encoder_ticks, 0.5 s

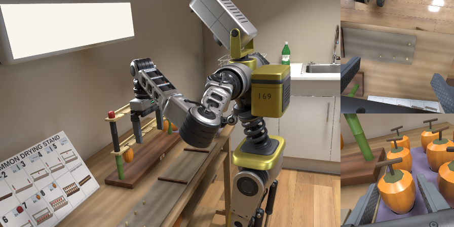R joints 44 68 -109 85 -86 -51 -13, 446 -388 830, 95 22 -24, 22 -97 0, 59. L joints 106 107 -78 134 -73 113 -151, 220 400 1131, 0 0 -100, 0 100 0, 110. Torso joints 483. Base. Camera -331 1128 1489, 51 -80 -31, -85 -51 -9
2543,2821,804,3012,1065,1471,1904,59,3258,3269,1163,3569,1212,3336,334,110,483,0,0,2048

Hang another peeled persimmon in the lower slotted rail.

2543,2821,804,3011,1065,1471,1904,53,3258,3269,1163,3569,1212,3336,334,110,483,0,0,2048
